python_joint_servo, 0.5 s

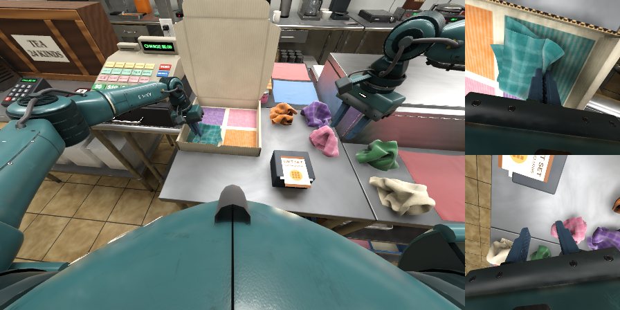R joints 127 61 -125 109 -74 83 -73, 426 -306 203, 0 0 -100, 91 42 0, 44. L joints 81 25 -97 56 -76 70 -157, 587 146 31, -3 -27 -96, 9 96 -27, 3. Torso joints 436. Base. Head 0 52. Camera 104 0 496, 62 0 -79, 0 -100 0
right.servo_j([2.215, 1.056, -2.178, 1.895, -1.291, 1.450, -1.272])
right.gripper.move(0.044)
left.servo_j([1.410, 0.431, -1.688, 0.984, -1.334, 1.226, -2.747])
left.gripper.move(0.003)
torso.move(0.436)
base.move(0.000, 0.000, 0.000)
head.move(0.001, 0.908)

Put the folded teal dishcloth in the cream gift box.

left.servo_j([1.409, 0.434, -1.689, 0.985, -1.336, 1.225, -2.747])
left.gripper.move(0.000)
head.move(-0.002, 0.906)
